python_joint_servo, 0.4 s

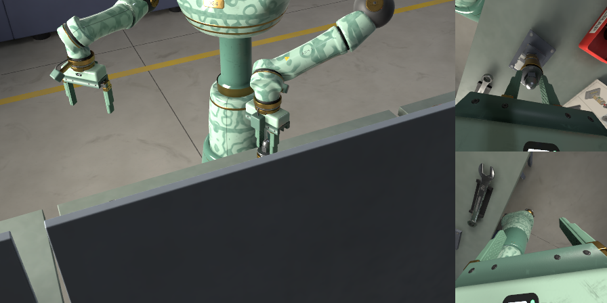R joints 8 1 5 91 42 -122 37, 379 -276 1091, 0 0 -100, 0 -100 0, 110. L joints 34 39 -82 91 65 -76 -122, 312 211 1026, 0 0 -100, 40 92 0, 36. Torso joints 708. Base. Camera 1418 589 1927, -72 -32 -62, -38 92 -4
right.servo_j([0.136, 0.014, 0.093, 1.587, 0.740, -2.136, 0.644])
right.gripper.move(0.110)
left.servo_j([0.586, 0.686, -1.423, 1.594, 1.137, -1.334, -2.135])
left.gripper.move(0.036)
torso.move(0.708)
base.move(0.000, 0.000, 0.000)

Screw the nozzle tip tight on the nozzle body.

left.servo_j([0.523, 0.680, -1.328, 1.602, 1.127, -1.386, -1.558])
base.move(0.000, 0.000, -0.001)
